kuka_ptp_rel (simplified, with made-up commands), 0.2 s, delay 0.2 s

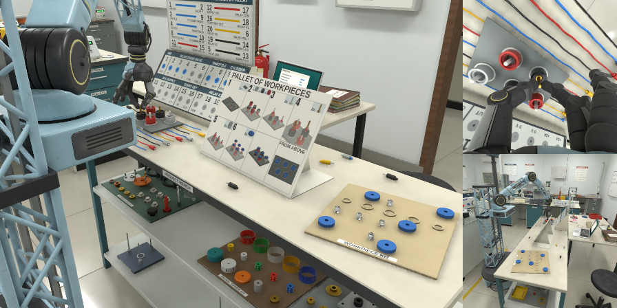R joints -39 52 3 86 2 40 -76, 627 514 81, -3 6 -100, -42 90 7, 3, tips 0 -15 176, 30 101 174, 0 12 178, -30 100 173. Torso joints 582. Base. Camera -310 -841 566, 68 62 -41, 67 -74 -1

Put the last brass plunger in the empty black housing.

PTP_REL {A1 -0.01, A2 0.41, A3 0.02, A4 -0.20, A5 -0.05, A6 -0.21, A7 0.04}
GRIP(0.0)
